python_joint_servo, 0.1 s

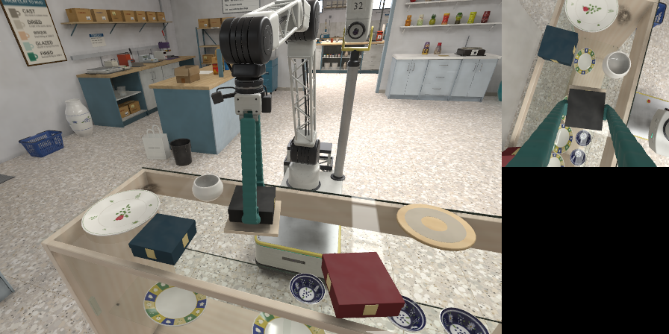R joints 4 20 79 0 81 77, 854 -49 63, -1 0 -100, -99 -17 1, 120. Torso joints 180. Camera 1420 144 502, -83 -29 -48, -31 95 -4
arm.servo_j([0.062, 0.346, 1.382, 0.000, 1.420, 1.340])
arm.gripper.move(0.120)
torso.move(0.180)

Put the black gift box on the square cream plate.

arm.servo_j([0.060, 0.342, 1.407, -0.002, 1.394, 1.341])
arm.gripper.move(0.115)
